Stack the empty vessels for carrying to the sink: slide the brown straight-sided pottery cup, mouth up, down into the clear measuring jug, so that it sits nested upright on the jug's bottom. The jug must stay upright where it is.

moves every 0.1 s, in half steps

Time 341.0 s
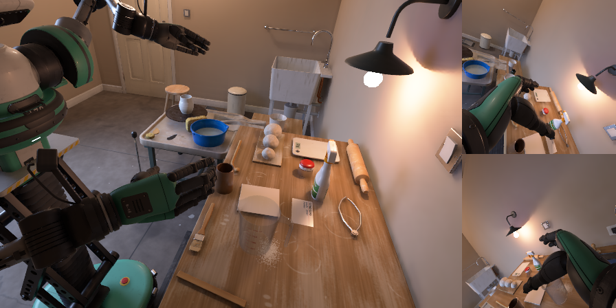C534 R478574347532522592591466477096t515488623i521606624m504606625r487607622l472604602e365609304 L476544464589539476477493403096t515512623i521394624m504394625r487393622l472396602e379512517

hold
Lm500502500
Li498500500m500519499r500511501l500502501
Li496500500m500544485r500542494l502524507
Li495500500m502554462r502563467l506554496
Lm502539457r503549448l507560468
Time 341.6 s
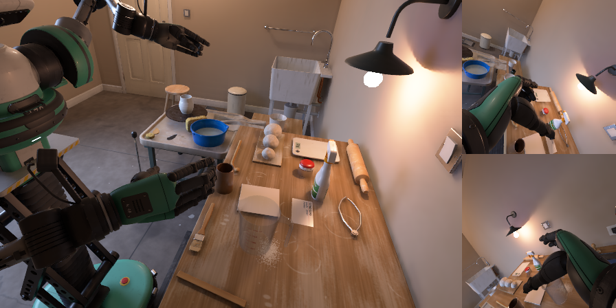C534 R478574347532522592591466477096t515488623i521606624m504606625r487607622l472604602e365609304 L476544464589539476477493403080t515512623i517394624m504441607r488440612l475426609e379512517

Li498500500m502516471l504536455
Ll501509466
Lm500501494l500499488
Lm500500495r500499495l501500495
Ll501500497
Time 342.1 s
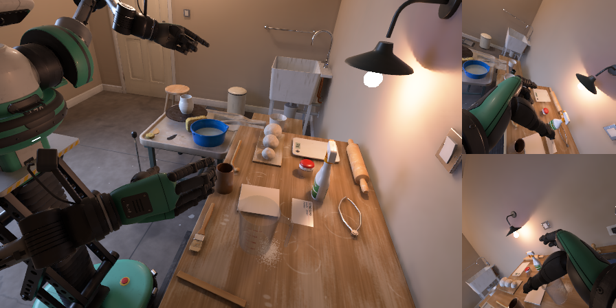C534 R478574347532522592591466477096t515488623i521606624m504606625r487607622l472604602e365609304 L476544464589539476477493403072t515512623i515395624m506457576r490461570l478461563e379512517

L504502504502502502500l500499497
L511508509504506506500
L519514515507508510500e505524518
L525522520511512513500e509534523
L531530522515516515500e512542525
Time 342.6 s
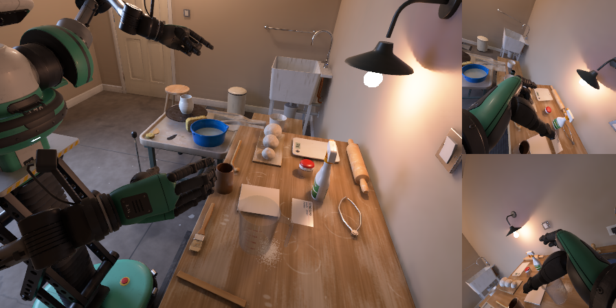C534 R478574347532522592591466477096t515488623i521606624m504606625r487607622l472604602e365609304 L480547466585546473471496404072t515512623i515394624m506457574r490460566l479461560e380517520

L538538526517520517500e512550529
L540550528519526519500e514560529
L542562525523530521500e516566529
L541576521527534520500e520574527
L541590516531540518500e521580523
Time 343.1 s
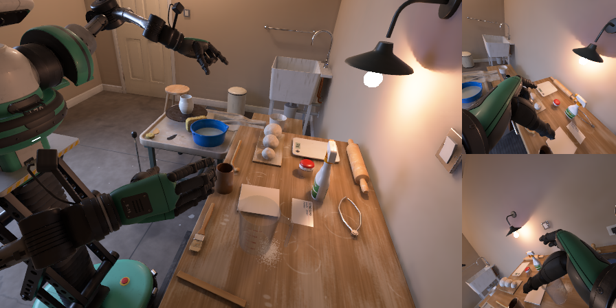C534 R478574347532522592591466477096t515488623i521606624m504606625r487607622l472604602e365609304 L490563472566566465447508415072t515512623i515394624m506457574r490460566l478461560e384533528

L541598508535544518500e525584518
L536608496537546516500e531584510
R500500500 L531616484539550514500e532586504
L526618472539554510500
L520620461539554508500
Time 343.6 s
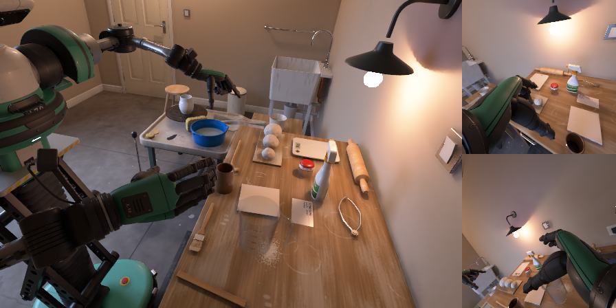C534 R479574348532522592591466477096t515488623i521606624m504606625r487607622l472604602e365609304 L498593470539586467414522453072t515512623i515394624m506457574r490460566l478461560e392556530

L511618451538554504500e531576486
L507608443538554500500e531562482
L502594442536552496500
L496584442532546496500
L495574446526540494500
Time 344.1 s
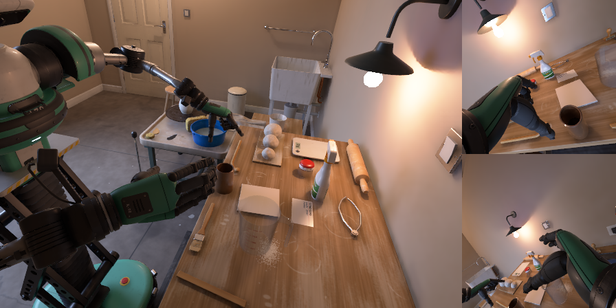C534 R479574348532522592591466477096t515488623i521606624m504606625r487607622l472604602e365609304 L498621456527595483404528507072t515512623i515394624m506457574r490460566l478461560e401573525

L493558452522534495500
L494542462518528495500
L496528474512520495500
L497516486506510498500
hold
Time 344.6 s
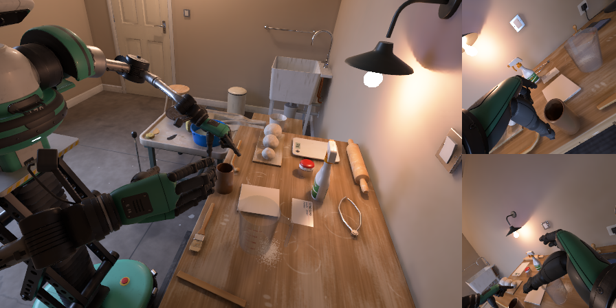C534 R479574347532522592591466477096t515488623i521606624m504606625r487607622l472604602e365609304 L497632447527596490410529532072t515512623i515394624m506457574r490460566l478461560e404580521

hold
hold
L502514494500500504500t500496501i500503501
L503528490503500510500t500495501i500504501
L505538490505500516500t500496501i500504501
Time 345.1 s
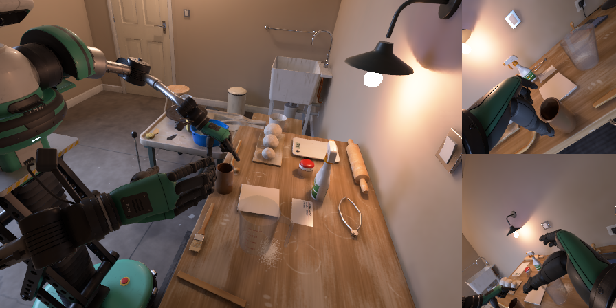C534 R478574348532522592591466477096t515488623i521606624m504606625r487607622l472604602e365609304 L497636446523597492409524533066t515508624i515398625m506457574r490460566l478461560e405582519

L506540494505500518500t500496501i500505501
L502542496505500514500t500492502i500508502
L500538498t500498500i500503500
L498530500500500502500t500495499i500506499
L498520500t500492499i500509499
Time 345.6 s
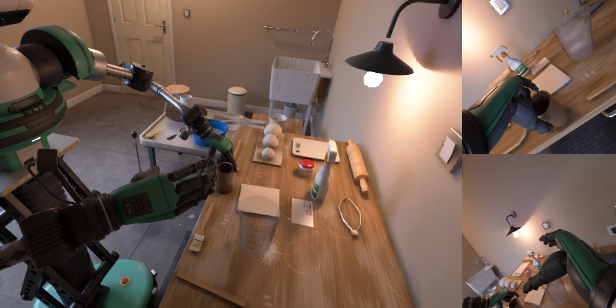C534 R479574347532522592591466477096t515488623i521606624m504606625r487607622l472604602e365609304 L498646445515599494407516533054t515501625i515407625m506457574r490460566l478461560e408587515

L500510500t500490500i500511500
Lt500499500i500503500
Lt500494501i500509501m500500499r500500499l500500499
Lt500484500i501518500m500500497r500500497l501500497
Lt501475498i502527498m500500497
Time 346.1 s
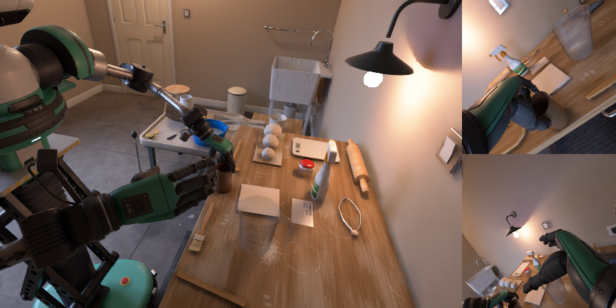C534 R479574347532522592591466477096t515488623i521606624m504606625r487607622l472604602e365609304 L498647445515599494407516533042t515492625i516415626m506457572r490460564l479461558e408587515

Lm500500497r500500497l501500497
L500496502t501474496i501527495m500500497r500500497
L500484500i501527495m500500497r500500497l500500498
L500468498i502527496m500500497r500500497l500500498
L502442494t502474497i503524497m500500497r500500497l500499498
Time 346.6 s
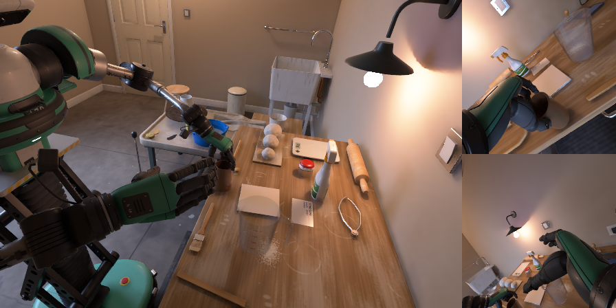C534 R479574348532522592591466477096t515488623i521606624m504606625r487607622l472604602e365609304 L498643445515599494407516533041t515493625i515417626m506456567r490460559l479460554e408586515

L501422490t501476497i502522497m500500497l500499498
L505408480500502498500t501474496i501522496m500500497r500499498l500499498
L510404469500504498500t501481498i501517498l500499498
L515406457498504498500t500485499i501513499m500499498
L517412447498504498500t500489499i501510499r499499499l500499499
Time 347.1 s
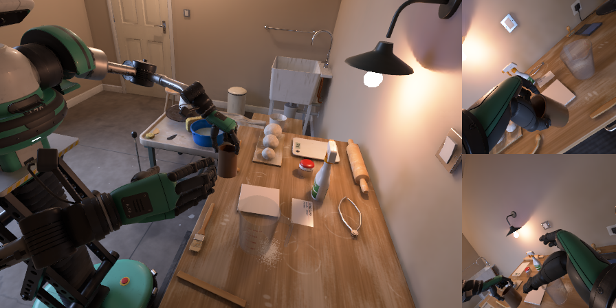C534 R479574348532522592591466477096t515488623i521606624m504606625r487607622l472604602e365609304 L501619437516598493408518535039t515491625i515418626m506456563r491459557l478459551e413582514

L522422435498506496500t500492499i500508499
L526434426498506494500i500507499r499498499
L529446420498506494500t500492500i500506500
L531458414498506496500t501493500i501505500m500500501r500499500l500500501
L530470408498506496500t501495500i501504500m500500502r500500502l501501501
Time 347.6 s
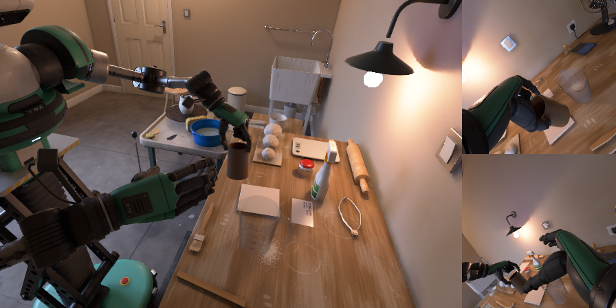C534 R479574348532522592591466477096t515488623i521606624m504606625r487607622l472604602e365609304 L509605416519598490411522540038t515490624i515419626m506455563r490457556l478458551e427583498

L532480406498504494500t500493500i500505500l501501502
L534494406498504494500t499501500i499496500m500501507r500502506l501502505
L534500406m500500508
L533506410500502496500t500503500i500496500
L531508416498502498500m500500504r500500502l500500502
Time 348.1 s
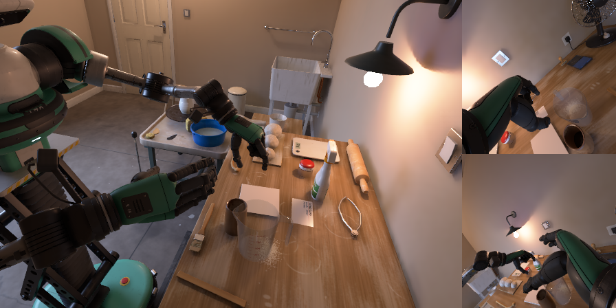C534 R479574347532522592591466477096t515488623i521606624m504606625r487607622l472604602e365609304 L517603393522597489413525542037t515489624i515418625m506456572r490459562l479460556e437582476

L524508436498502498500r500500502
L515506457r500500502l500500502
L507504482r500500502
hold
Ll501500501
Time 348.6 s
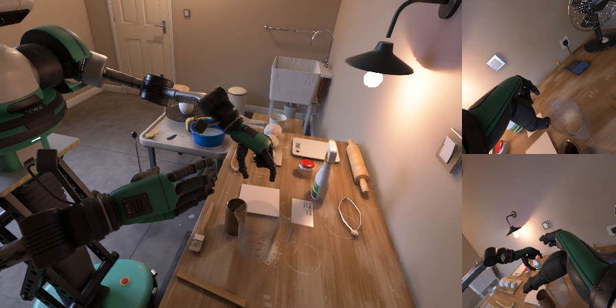C534 R478574347532522592591466477096t515488623i521606624m504606625r487607622l472604602e365609304 L521604383523597488413526543038t515489624i515417626m506456574r490459565l478460559e439581466

hold
L498502502500498500500t500503500i500497500
L489512509500492500500t500509500i500491500
L477524521500484498500t500514500i500487500
L468540534502472498500t500516500i500487500
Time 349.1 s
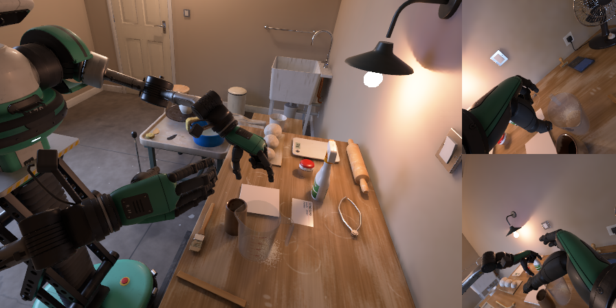C534 R479574347532522592591466477096t515488623i521606624m504606625r487607622l472604602e365609304 L518607386525596490410527535055t515501625i515405626m506456574r490459566l479460559e438583469

L460550541502466498500t500512499i500489499
L458560539500464498500
L462566532502462498500e491510521
L469572524502462500500e509476511
L477570521502464500500e516460503
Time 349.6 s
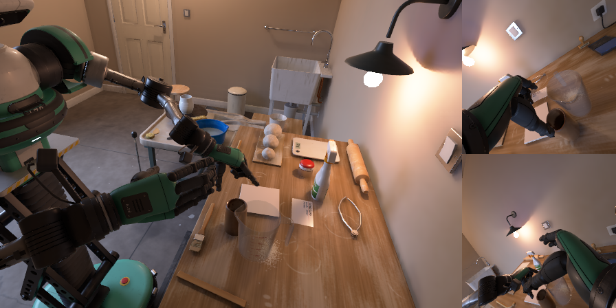C534 R478574348532522592591466477096t515488623i521606624m504606625r487607622l472604602e365609304 L508625395529596499404529504068t515510624i515397625m506456574r490459566l479460559e435587475

L487556515502472498500e515466491
L495538508500482498500e509482487
L496520502500492500500e504496492
hold
hold
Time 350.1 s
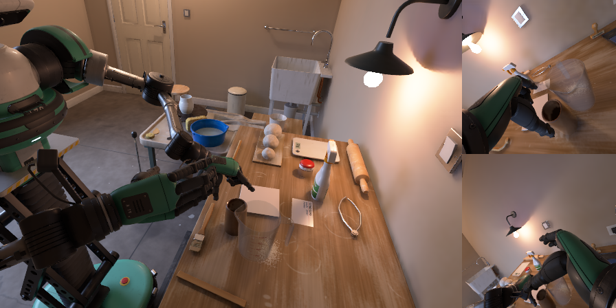C534 R479574347532522592591466477096t515488623i521606624m504606625r487607622l472604602e365609304 L507632397530595502405530493068t515510624i515397625m506456574r490459566l479460559e437583473

hold
L500498500
hold
L504508500500498504500t500494501i500505501
L510522499498498508500e505488490
L512534499499500514500t500497501i500502501e507486488
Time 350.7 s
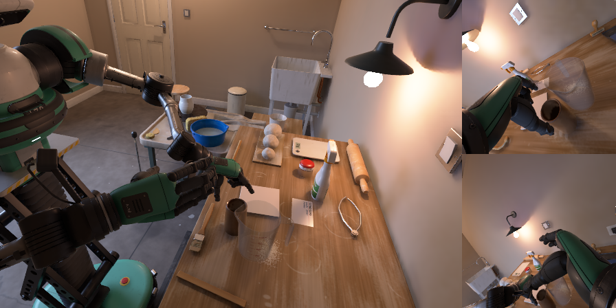C534 R478574347532522592591466477096t515488623i521606624m504606625r487607622l472604602e365609304 L508634397527596502404527492061t515505625i515402626m506456574r490459566l479460559e438582472

L510540499499502518500t500493501i500505501m500500499r500500499l500500499e505496484
L506544500499500518500t500499500i500501500m500500501r500501500l500501500
L504542502499500512500t500496501i500504501m500500499
L502536500t500502499i500498499m500500501r500500501
L500526500t500496499i500504499
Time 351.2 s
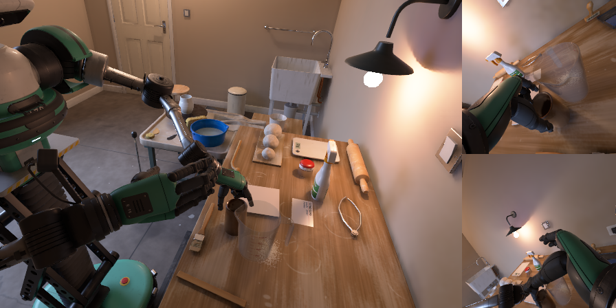C534 R479574347532522592591466477096t515488623i521606624m504606625r487607622l472604602e365609304 L510645397515599502401515493056t515501626i515405626m506456574r490460566l479461559e438583468

L498516502t499493499i500508499
Lt499491499i500510499
L500500500t500496500i500504500m500500499
Lt501489500i501512500m500500497r500500498l500499498
Lt501480499i501522499r500500497l501500497
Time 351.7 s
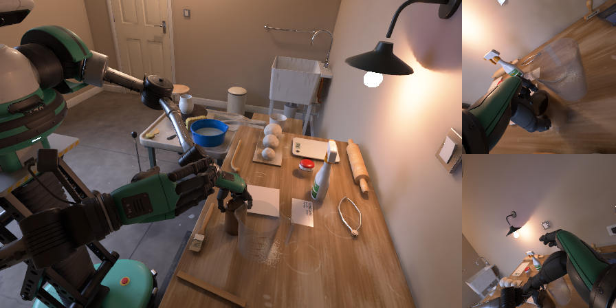C534 R479574347532522592591466477096t515488623i521606624m504606625r487607622l472604602e365609304 L510647397515599502401515493043t515492625i515412625m506456573r490460566l479461559e438584468

Lt501476498i502526498m500500497r500500497l501500497
Lt501474497i502529497m500500497r500500497l501499497
Lt502472496i503529496m500500497r500500497l501500497
L498498500m500500497r500500497l500500498
L496486504m500500497r500500497l500500498
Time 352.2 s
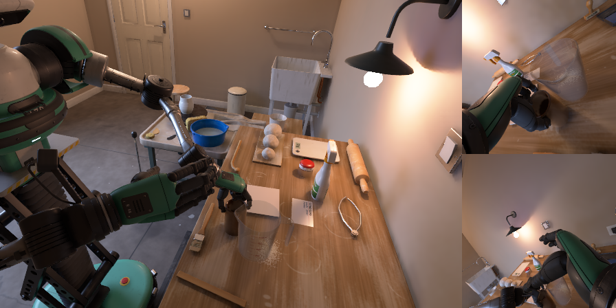C534 R479574347532522592591466477096t515488623i521606624m504606625r487607622l472604602e365609304 L509647397515599502401515493041t515491625i515414626m506456568r490460561l479461554e438584468

L496470506
L495446510m500500497r500499497l500499498
L489426513
L489412513500506498500m500500497
L491404511500512498500
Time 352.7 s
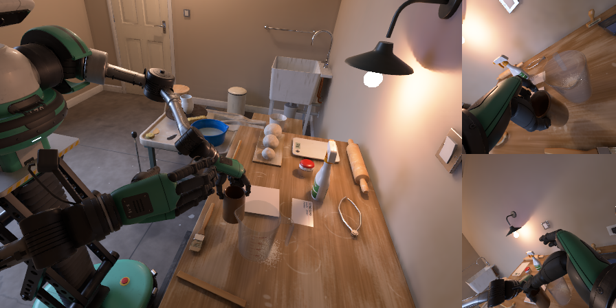C534 R479574347532522592591466477096t515488623i521606624m504606625r487607622l472604602e365609304 L507633400516599501401516494041t515491625i516414626m506456564r490459557l479460552e439578475

L495400508498518496500m500499498r500499499l500499499
L500400500498524494500
L509406485500530494500
L520414471500534494500r499498499l500499500
L533432454498532492500
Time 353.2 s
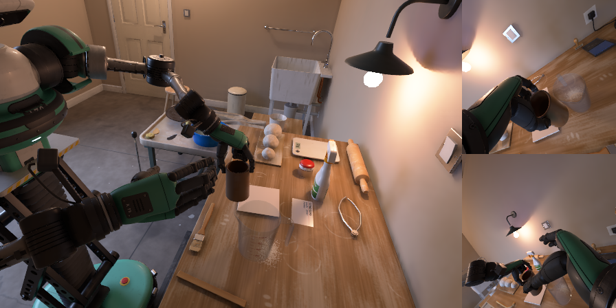C534 R479574348532522592591466477096t515488623i521606624m504606625r487607622l472604602e365609304 L508611398520598497403520514042t515491625i516415626m506455562r490458556l478459551e439568481

L542454437498530492500
L546480429498524494500
L546496431498518496500
L535506448498510496500
L522508465
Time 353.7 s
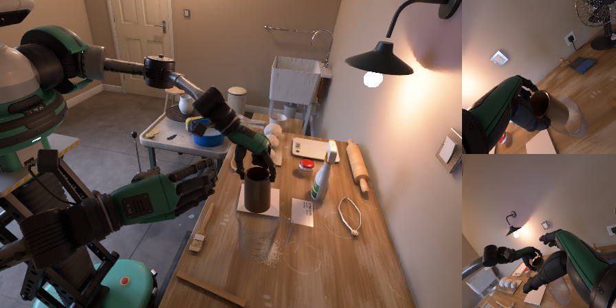C534 R479574347532522592591466477096t515488623i521606624m504606625r487607622l472604602e365609304 L521604381523597491410524535042t515491625i516415626m506455562r490457556l478458551e442566466

L509504483
L502500496
hold
Lt503472496i501527496
L500500500
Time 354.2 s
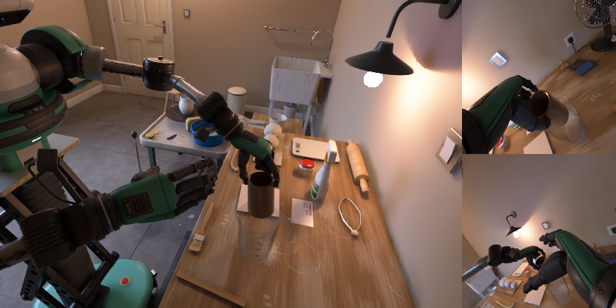C534 R479574348532522592591466477096t515488623i521606624m504606625r487607622l472604602e365609304 L522605378524597491410525535042t515491625i515415626m506455562r490457556l478458551e443566463

L502514500500502502500
L504532500502502504500
L506554502502502506500
L508570502502500508500
L508576500503500510500
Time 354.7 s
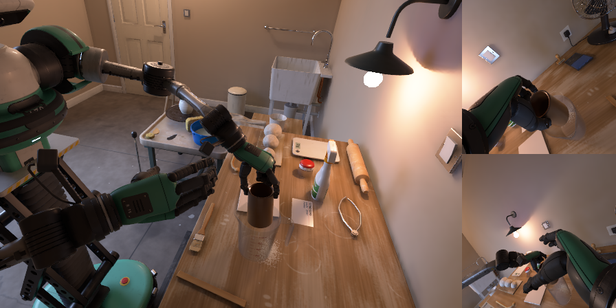C534 R479574347532522592591466477096t515488623i521606624m504606625r487607622l472604602e365609304 L524616379519598492409520537042t516491625i514415625m506455562r490457556l478458551e442570460

L508572498502500508500
L504566496502500506500t501473496i503526497
L504560498502500504500
L502554500
L500550500
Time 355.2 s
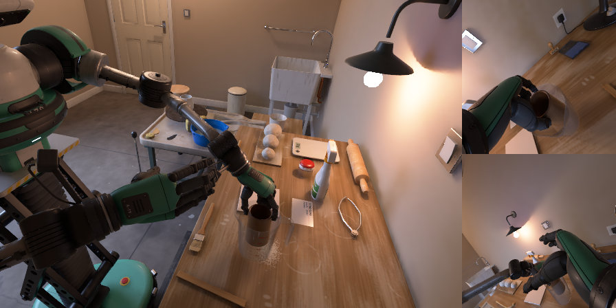C534 R479574347532522592591466477096t515488623i521606624m504606625r487607622l472604602e365609304 L526635378513599495408514537042t516491625i514415625m506455562r490457556l478458551e440576453

L500544498500500500500
L502538500t500474496
L500530500
L500524500t500475496i502525497
L500518500
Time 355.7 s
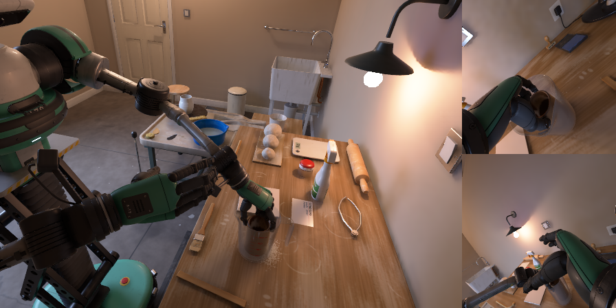C534 R479574347532522592591466477096t515488623i521606624m504606625r487607622l472604602e365609304 L526645378513599495408514538042t515491625i514415625m506455562r490457556l478458551e438580448

L500512500t502476497i503524497
L500506502t501477497i502523497
Lt501479498i502521498
Lt501480498i502520498
Lt501481498i502519498
L500506502t501486499i501515499
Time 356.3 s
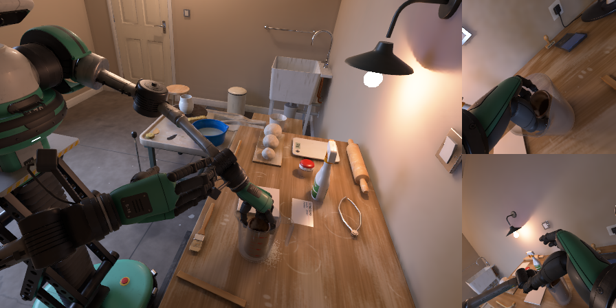C534 R478574347532522592591466477096t515488623i521606624m504606625r487607622l472604602e365609304 L526646378513599495408514537042t515491624i516414625m506455562r490457556l478458551e438581447

Lt500495500i500505500
Lt500501500i499500500
Lt500501500i500499500
Lt500502500i500499500
Lt500502500i500498500
Lt500503500i500497500
L498500500t499504500i500497500
Li500497500
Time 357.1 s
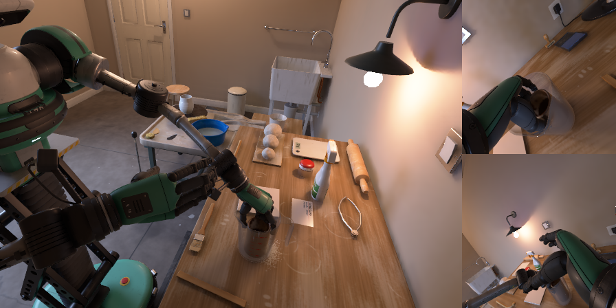C534 R479574347532522592591466477096t515488623i521606624m504606625r487607622l472604602e365609304 L526647378513599495408514537047t515495625i515410625m506455562r490457556l478458551e438581447

Lt499504500i500497500
L500498500t500504500i500497500
L500488500i500497500
L500476500t500504499
L500462500t500501500i500500499m500501512r500503510l501503509
L498450502t500494500i500506500m500501511r500503509l501503508
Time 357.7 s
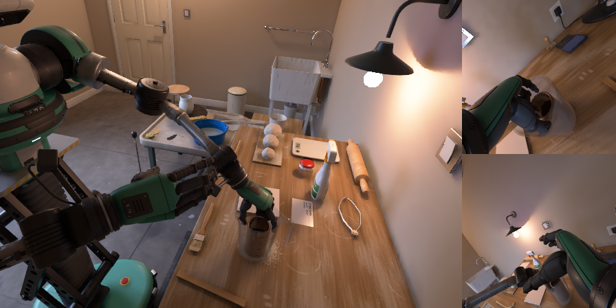C534 R479574347532522592591466477096t515488623i521606624m504606625r487607622l472604602e365609304 L526643378513599495408514537050t515497624i515409626m506456565r490458558l478459553e439579449

L498438500t501488500i501512500m500500504r500501504l501501503
L498428502t500501500i500499500m500500503r500500502l500500502
L492418506498502496500r500500502e509476542
L485410519496504492500t500504500i500497500e508480564
L470414534493504486500t500505500i500496500
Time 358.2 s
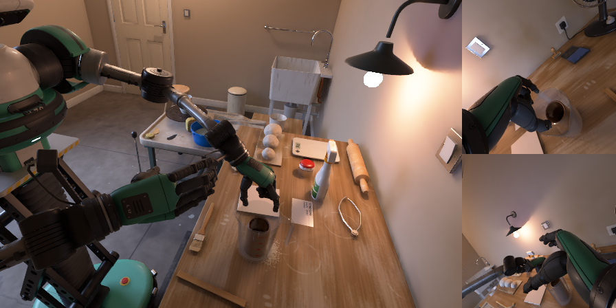C534 R479574347532522592591466477096t515488623i521606624m504606625r487607622l472604602e365609304 L524623379517598493409518538046t515495625i515411625m506457574r490460565l478461559e441573459

L457424547493506480500t500510500i500491500
L448440559491508477500t500515499i500486499
L442452566491508477500i500489499
L438466566491506481500
L442474562493504486500
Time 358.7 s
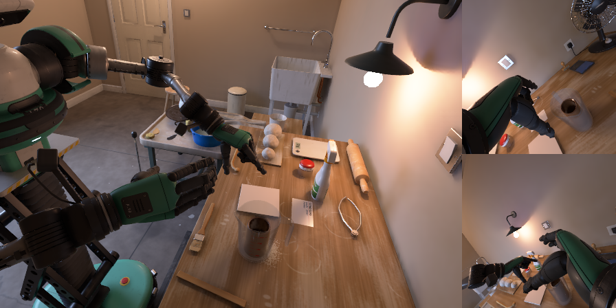C534 R478574348532522592591466477096t515488623i521606624m504606625r487607622l472604602e365609304 L511607394535592483417539541068t515510624i515397625m506457574r490460566l478461560e436571489

L453484549498504492500
L468490534
L485498517500500500500
hold
hold
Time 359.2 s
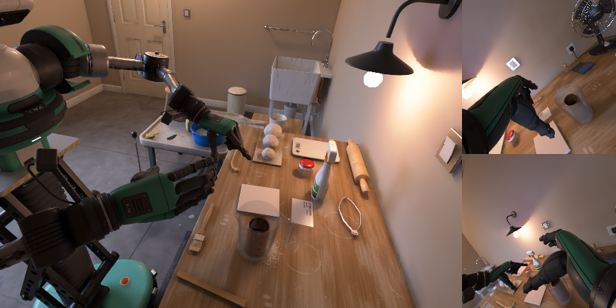C534 R478574348532522592591466477096t515488623i521606624m504606625r487607622l472604602e365609304 L503604402538590481420543541068t515510624i515398625m506457574r490460566l478461560e430571499

hold
R508520500t500502501i500498501m500497500r500497500l500498501 L498500500
R518546499498502502500t500508501i500492501m500492500r500492500l500494503
R530570498496506506500t500511501i500489501m500488500r500488500l500492504
R536584500493508512500t500512500i500488500m500488500r500488500
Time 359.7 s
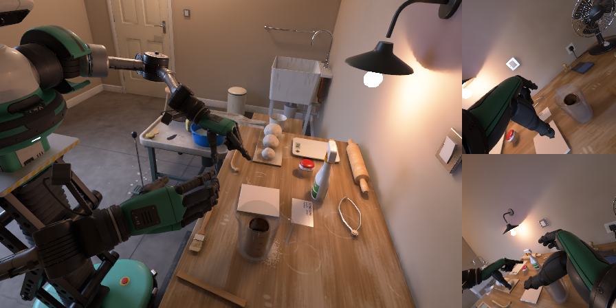C534 R482582347533524591591468476087t515496624i521597626m504598625r488598622l472599605e366611307 L503605402538590481419543541068t515510624i515398625m506457574r490460566l478461560e430571499

R540590502491512517500t500512500i500489500m500488500r500488500l501495502
R540590502487516519500t500505500i500498500m500498500r500494500l501493503
R538588504485518523500t500517500i500491500m500495500r500496500l500493503
R536586506484520525500t500503500i500497500r500498500
R537586508484522525500t500510500i500495500
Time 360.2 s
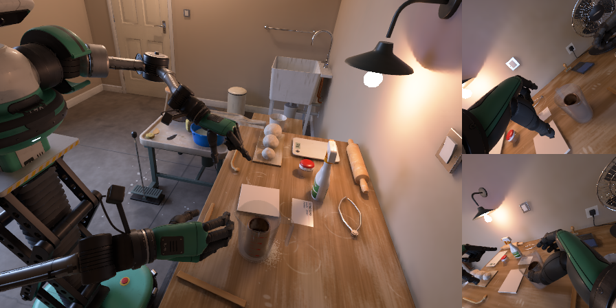C534 R493608348539541583592482466057t515514625i521584626m504587625r488587622l472589609e370611308 L503605402538591481419543541068t515510624i515398625m506457574r490460566l478461560e430571499

R539584510484522525500t500495500i500501500
R539584514484520525500
R539586516483518523500
R541588518485518521500
R541588521487516519500
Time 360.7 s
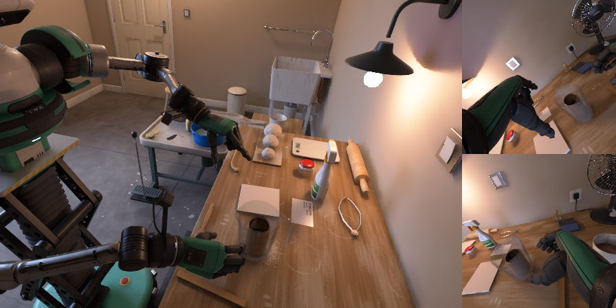C534 R504632350541560569587496452061t515509625i521585626m504585625r488586622l472588610e379613318 L503605402538591481419543541068t515510624i515398625m506457574r490460566l478461560e430571499

R540588526491512515500
R540584528493510510500
R538578532
R534566534498502502500
R524546529
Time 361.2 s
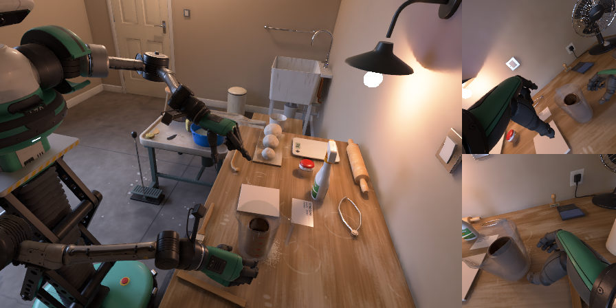C534 R514654358540567563584500446061t515509625i521585626m504585625r488586622l472588610e390612332 L503605402538591481419543541068t515510624i515398625m506457574r490460566l478461560e430571499

R515528523
R507512512
R502502504
hold
hold
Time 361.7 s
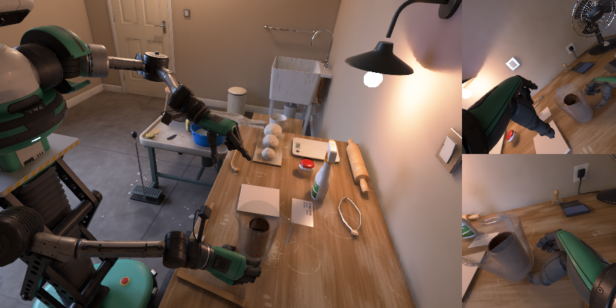C534 R516658361540567563584500446061t515509625i521585626m504585625r488586622l472588610e393611335 L503605402538590481419543541068t515510624i515398625m506457574r490460566l478461560e430571499

R507502510
R511504519
R511502523
R507500522
R505498522
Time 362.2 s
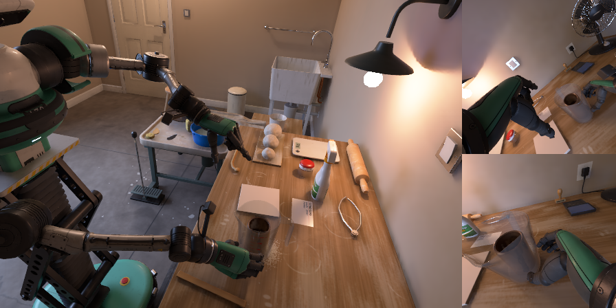C534 R518658366540567563584500446061t515509625i521585626m504585625r488586622l472588610e396609339 L503605402538591481419543541068t515510624i515398625m506457574r490460566l478461560e430571499

R503500518
R501500518
R501500520
R501500518
R501500514
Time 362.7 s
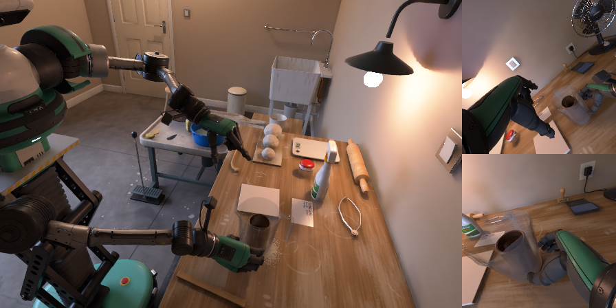C534 R519658370540567562584500446062t515509625i521586625m504585625r488586622l472588610e396609342 L503605402538591481419543541068t515510624i515398625m506457574r490460566l478461560e430571499

hold
R500500504
hold
hold
R493494488i501498500
R484488473498502500500
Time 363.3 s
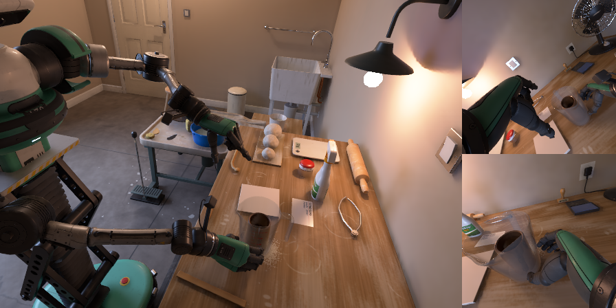C534 R518658369540567562584500446061t515509625i521585626m504585625r488586622l472588610e396610342 L503605402538591481419543541068t515510624i515398625m506457574r490460566l478461560e430571499

R471476456498504502500i500499500
R462460444496508502500e453526451
R454440443494512504500i499501500e451522447
R449426449492514506500i500501500e453518455
R449418455493516508500e460514464
